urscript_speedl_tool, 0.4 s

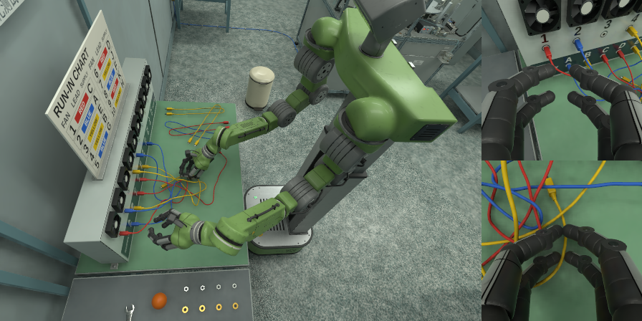R -138 914 534, -60 76 -24, -37 0 93, 0, tips 18 -6 147, 18 9 147, -18 10 147, -18 -9 147. L -162 723 233, -79 56 23, 28 0 96, 15, tips 18 16 147, 18 -15 146, -18 -16 146, -18 16 146. Base. Camera 941, 9 82 56, 99 -11 0

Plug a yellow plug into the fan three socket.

speedl(in_tool([-0.015, 0.011, -0.015, 0.01, -0.02, -0.02]), a=5) # right
rq_move(255) # right
set_thumb([0.000, 0.009, 0.001]) # right
set_index([0.000, -0.014, 0.000]) # right
set_middle([0.000, -0.012, 0.000]) # right
set_ring([0.000, 0.014, -0.001]) # right
speedl(in_tool([0.000, 0.000, 0.000, 0.00, 0.00, 0.00]), a=5) # left
rq_move(225) # left
set_thumb([0.000, 0.000, 0.000]) # left
set_index([0.000, 0.000, 0.000]) # left
set_middle([0.000, 0.000, 0.000]) # left
set_ring([0.000, 0.000, 0.000]) # left
set_base([0.000, 0.000, 0.000])
